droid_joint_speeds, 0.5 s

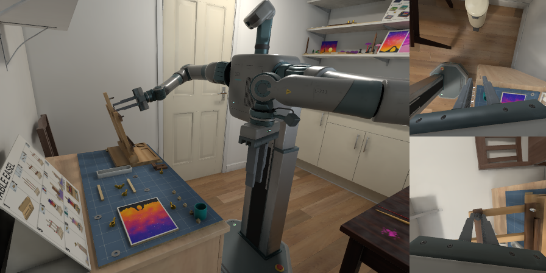R joints 101 95 -125 128 -14 -35 24, 589 -511 1069, 96 -1 -28, -27 26 -93, 21. L joints 83 78 -82 137 89 -91 -16, 394 378 1016, 0 0 -100, 97 26 0, 30. Torso joints 762. Base. Camera 827 788 1324, -51 -80 -31, -85 52 5

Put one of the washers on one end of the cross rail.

[-0.01, -0.05, -0.01, -0.04, -0.03, -0.01, 0.05, 0.99, 0.00, 0.00, 0.00, 0.00, 0.00, 0.00, 0.00, 0.77, 0.000, 0.000, 0.000, 0.000]
